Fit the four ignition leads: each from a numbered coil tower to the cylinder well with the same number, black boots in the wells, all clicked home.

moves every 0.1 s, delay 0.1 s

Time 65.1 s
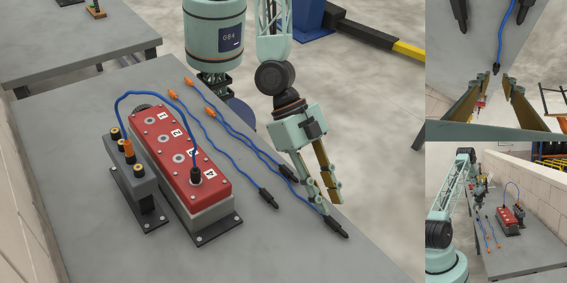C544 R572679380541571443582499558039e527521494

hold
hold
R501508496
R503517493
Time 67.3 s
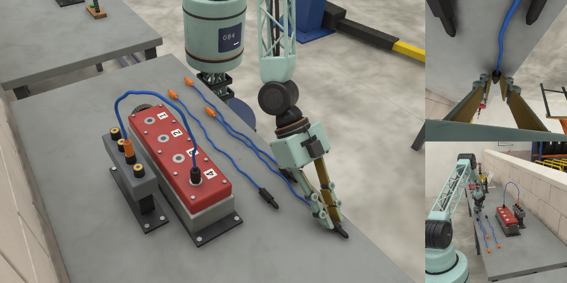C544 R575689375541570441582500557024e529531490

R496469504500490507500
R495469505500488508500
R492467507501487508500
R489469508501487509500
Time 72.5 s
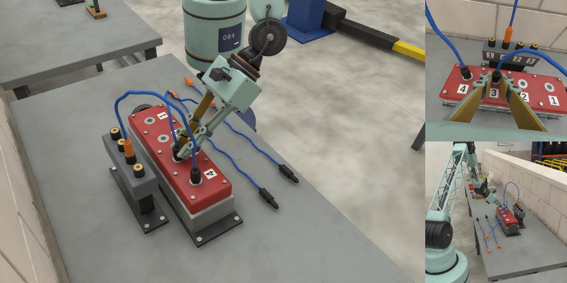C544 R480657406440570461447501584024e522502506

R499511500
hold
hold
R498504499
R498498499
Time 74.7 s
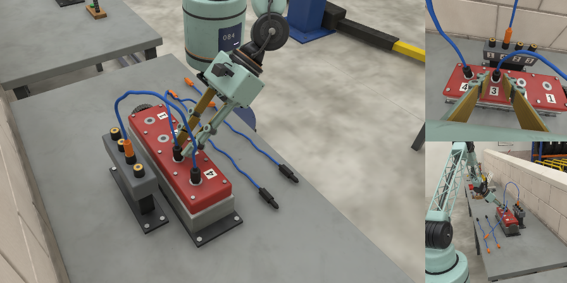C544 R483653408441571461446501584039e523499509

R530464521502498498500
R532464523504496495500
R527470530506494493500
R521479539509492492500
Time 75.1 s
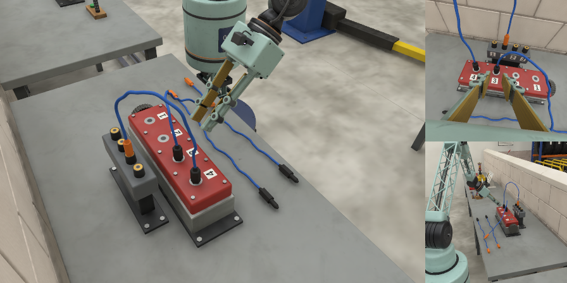C544 R495639417444573460443501582036e528485523

R511490547511492491500
R503500552513493490500
R497507553514494490500
R494511551514495490500
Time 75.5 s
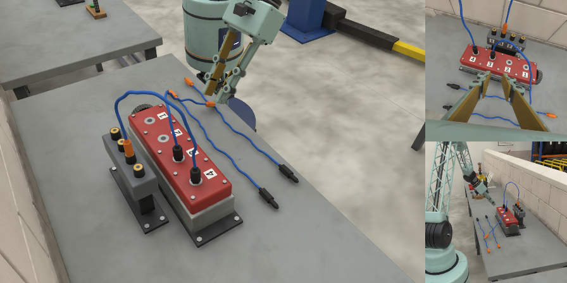C544 R501633437458583464433498574036e523471539

R493513550514496490500
R491514550514496489500
R492517551515497488500
R493520551515497488500
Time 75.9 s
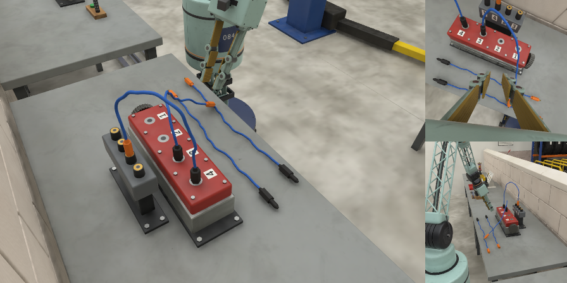C544 R499637456470592475427495568036e515464548

R494525549515497488500
R495529546515498487500
R495535540515499486500
R496540534515499486500
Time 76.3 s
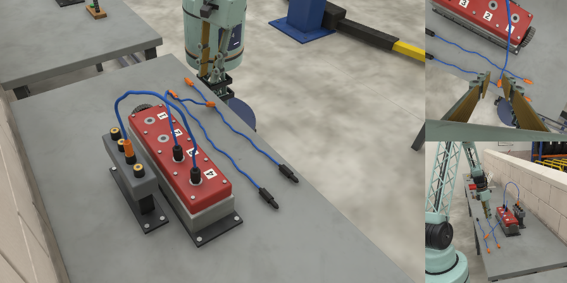C544 R496646477486599491423494563036e505464547

R499543526514499485500
R502542520512499486500
R501535513508499490500
R500525508504500494500
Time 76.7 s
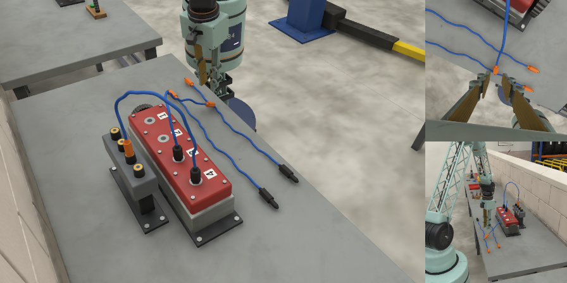C544 R495666492507599513421498561036e494475532

R500513504502500497500
hold
R500500500
hold
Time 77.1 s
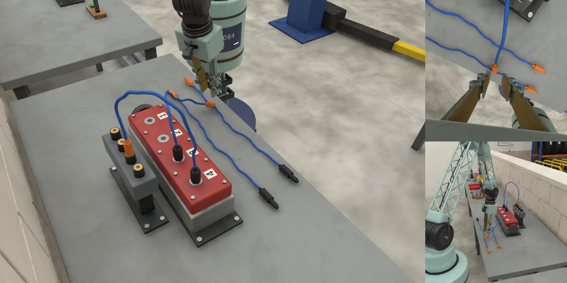C544 R495673494513598517420500560036e491481525

R500502499
R501508498
R501516496
R502523497
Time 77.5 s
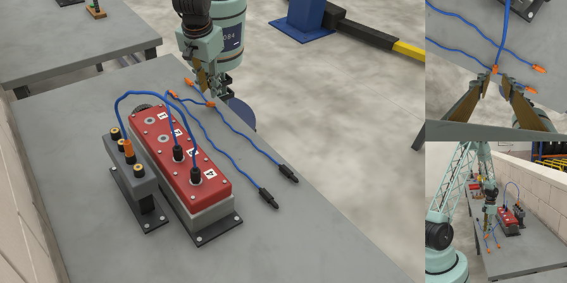C544 R495674494513598517420500560036e491482524

R502525499499500500500
R502522501
R500516501
R500508501
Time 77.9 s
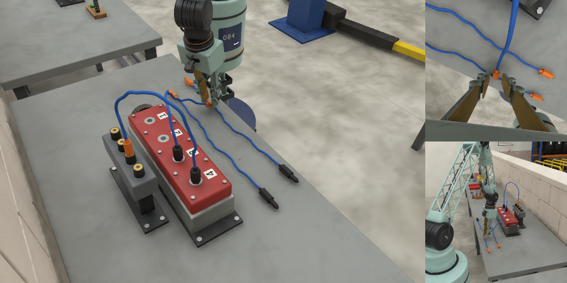C544 R496684493513598517420500560036e490490517

hold
hold
hold
R500500500500500500464
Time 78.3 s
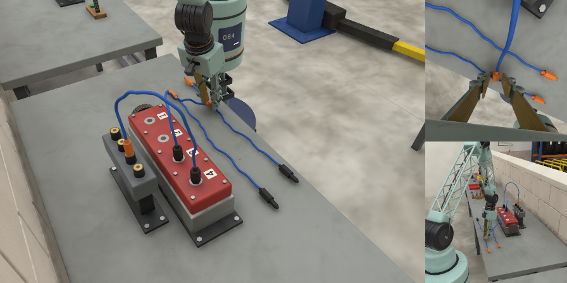C544 R496686493513598516420500560036e490491515

hold
hold
hold
hold
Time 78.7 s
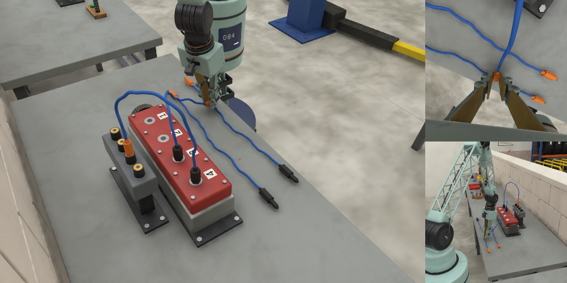C544 R496686493513598516420500560018e490491515

hold
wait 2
R499488499
R498474498499500501500
R499460498496499505500
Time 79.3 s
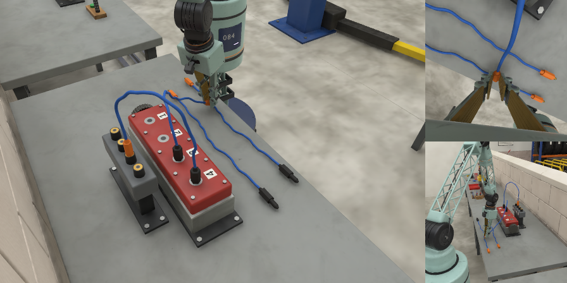C544 R496685493513598516420500560018e490490517

R501453497493499508500
R500447496491499510500
R497446494491499511500
R495446491490500510500
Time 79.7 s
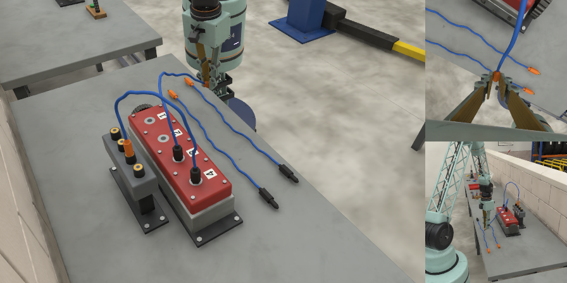C544 R495662491501600504420499560018e497473535

R493447488489501510500
R490450483489501510500
R489453477488502510500
R489456472488503509500
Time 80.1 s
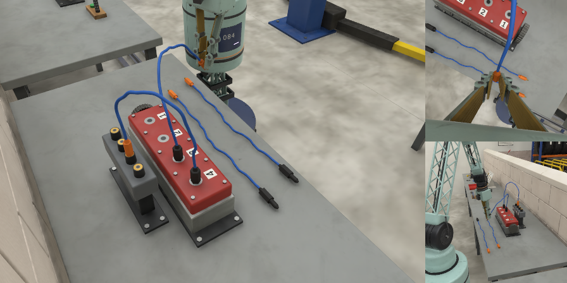C544 R492642487490599489420498560018e503458558

R489458469488504509500
R487461465488504509500
R484463463488505509500
R481465460488505509500
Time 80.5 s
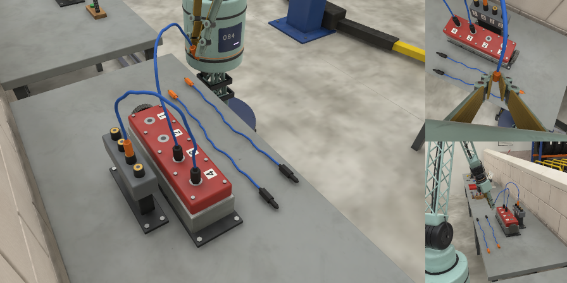C544 R487622472476593472424500565018e505452570

R479467457488505508500
R479470455488506508500
R478474456489507509500
R476481455489507509500
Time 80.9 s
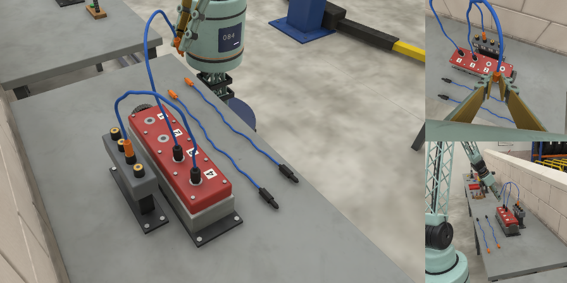C544 R478608454465586462430503572018e506452570

R472488453490507509500
R469500455492508509500
R469512459494508509500
R467525466496508509500
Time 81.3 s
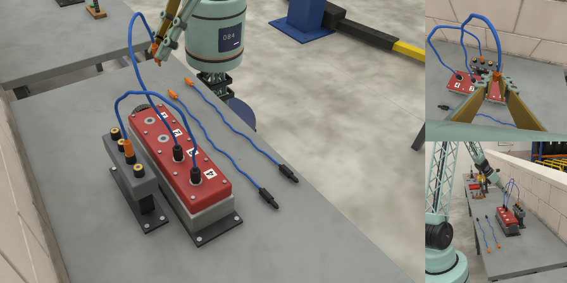C544 R467604437454578459438504578018e505458558

R466533474497507509500
R467539479497505507500
R469540481
R471539481
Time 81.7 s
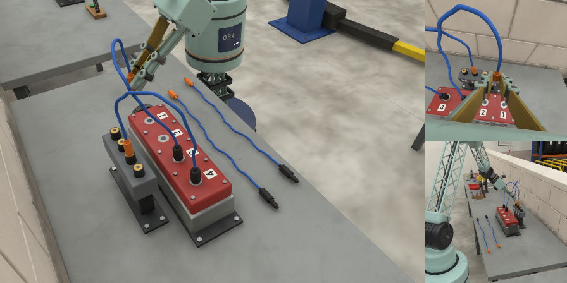C544 R453617425442572463446500584018e503471538

R472536481
R479530484
R486523490
R494512495
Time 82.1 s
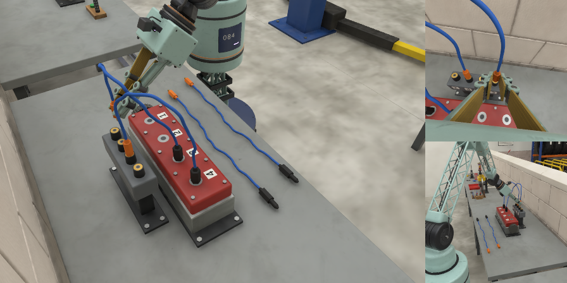C544 R441633417441571462447500585018e497482524

hold
R501500501500500500500
hold
hold
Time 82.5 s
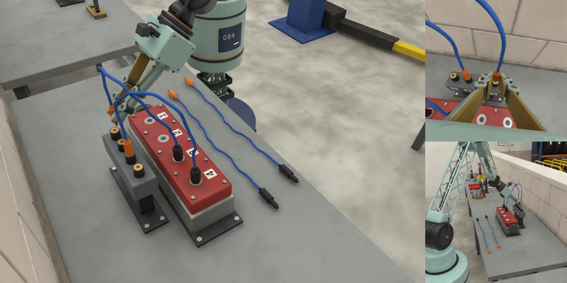C544 R440635416441571461446501584018e496484522

R498504499501500502500
R496508499501500503500
R497509499
R498508500
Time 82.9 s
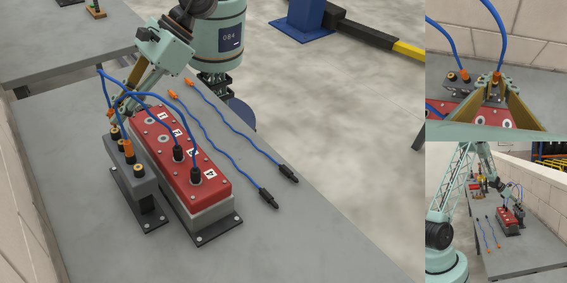C544 R439638416439570462446499584018e496485521

R499508500
R498509500
R499509501
R499511502
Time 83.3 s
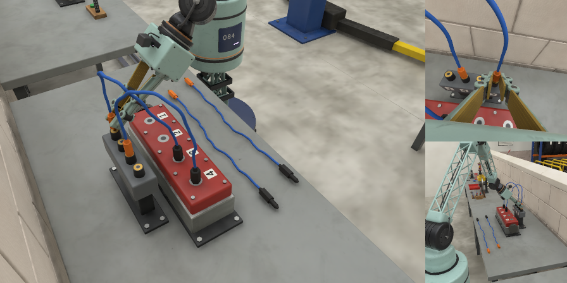C544 R439641416439569462446499584018e496487518

R499512502
R499513501
R499513501
hold
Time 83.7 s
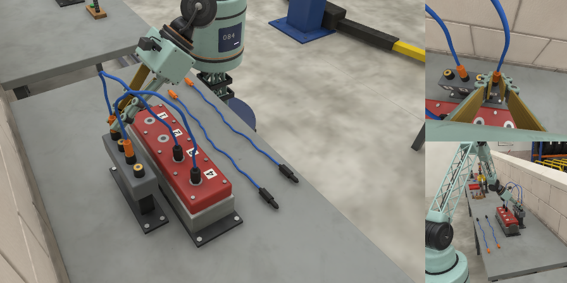C544 R439643416438568461446499584018e496489517

hold
R499504501
R499500502
hold
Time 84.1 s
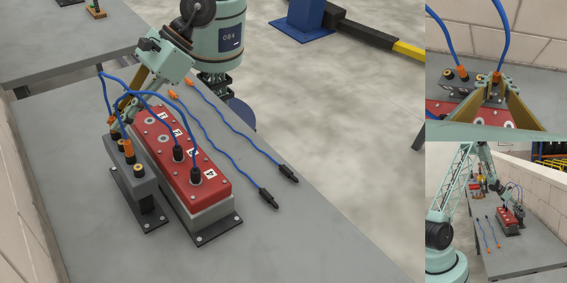C544 R438643416439569462446499584018e496489517

R499500502
hold
hold
R499503501
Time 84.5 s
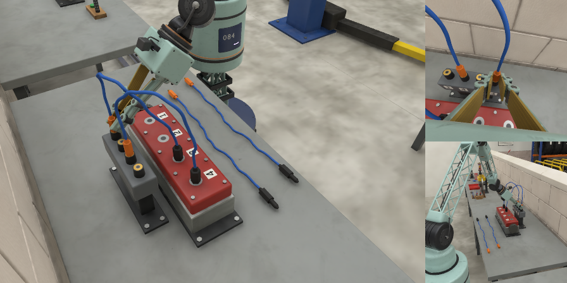C544 R438643416439570462446499584018e495489517

R499505501
R498506501
hold
hold
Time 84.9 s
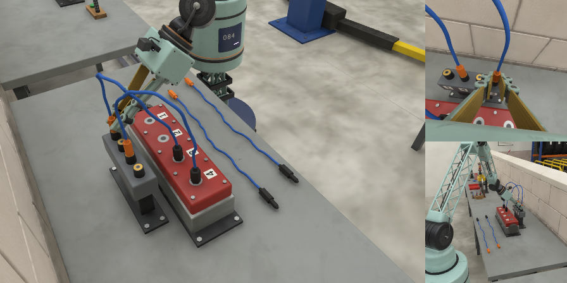C544 R438643416439569462446499584017e495489517

hold
R498503501502501499519
R498501501
hold
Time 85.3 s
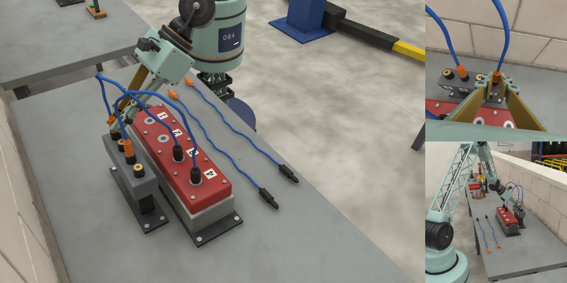C544 R438643416439569462446499584018e495489517

hold
hold
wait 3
R507491504500500500496
R516482509
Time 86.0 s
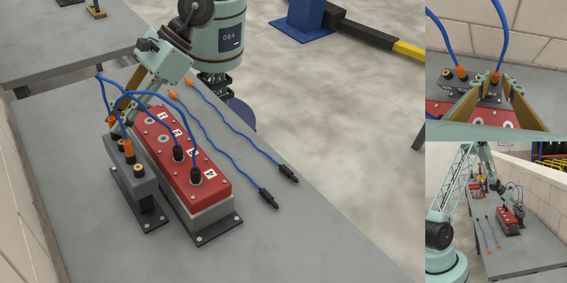C544 R438643416439570462446499584036e495489517

R525472515
R529468518
R532464519
R533463520
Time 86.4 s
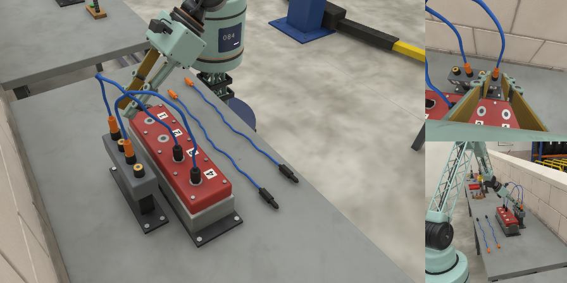C544 R447632421439569461446499584032e501480526

R533464520
R533464520500501499500
R531468517498503495500
R526472516495505490500
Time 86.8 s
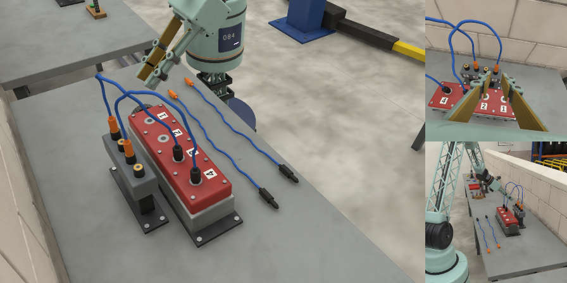C544 R462616430440569460445500584032e509468541

R524477512493506486500
R525480509493505483500
R529486504493505482500
R531492498494505482500
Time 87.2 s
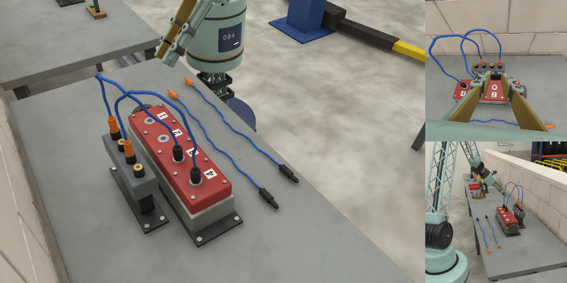C544 R472606435447574458452516586032e510459556

R532503490496506482500
R530512484497506482500
R528518482497507481500
R526520483498507481500
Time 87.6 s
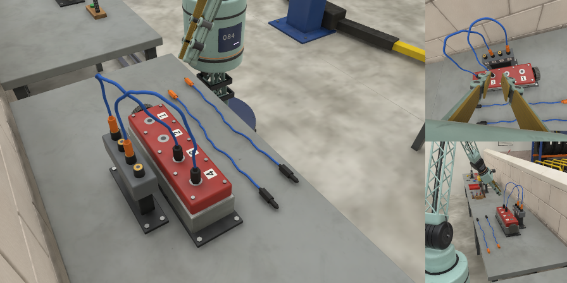C544 R487606433465582455468535588032e510458558

R525520482499507481500
R527519482499507481500
R527518481499507481500
R527519480500507482500
